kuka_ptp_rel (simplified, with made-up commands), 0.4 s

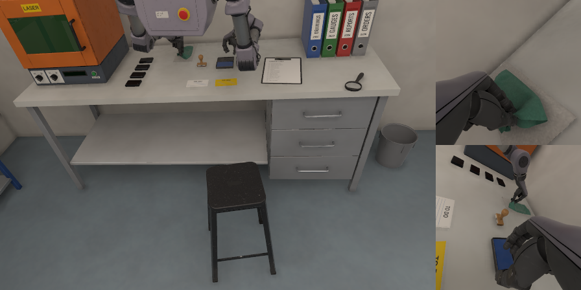R joints 5 5 99 -143 85 122, 435 -101 1011, 0 0 -100, 48 88 0, 38, tips 15 20 124, 23 73 125, 5 74 126, -11 40 66, -27 38 60. L joints 22 15 60 -159 46 168, 606 280 914, 0 0 -100, -100 2 0, 0, tips 14 -38 126, 21 -51 126, 5 -49 127, -12 -43 56, -28 -40 51. Torso joints 643. Base. Camera -1169 -470 1773, 71 23 -67, 23 -97 -9

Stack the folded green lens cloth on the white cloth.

R: GRIP(38.0)
L: PTP_REL {A1 -1.42, A2 0.05, A3 -0.07, A4 0.48, A5 -1.46, A6 -0.37}
L: GRIP(0.6)
